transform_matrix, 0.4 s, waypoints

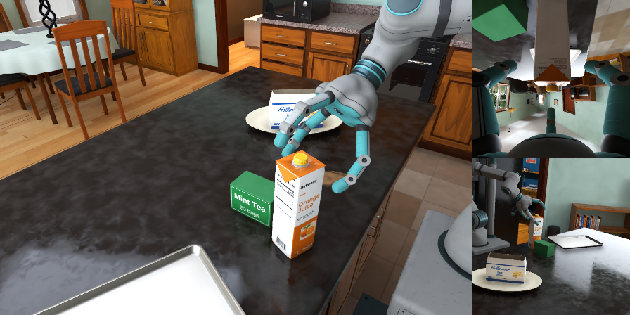R 369 227 228, 25 70 -67, -70 61 37, 143, tips 0 -83 179, 70 41 179, -70 40 179. Camera 153 708 571, 52 -66 -55, -80 -61 -2
matrix: -0.666 -0.703 0.251 0.369 -0.378 0.608 0.698 0.227 -0.643 0.370 -0.670 0.228; gripper: 0.143; thumb: 0.000 -0.083 0.179; index: 0.070 0.041 0.179; middle: -0.070 0.040 0.179

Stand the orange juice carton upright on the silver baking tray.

matrix: -0.665 -0.702 0.255 0.371 -0.375 0.609 0.699 0.236 -0.646 0.369 -0.668 0.220; gripper: 0.129; thumb: 0.000 -0.078 0.179; index: 0.065 0.037 0.179; middle: -0.065 0.038 0.179
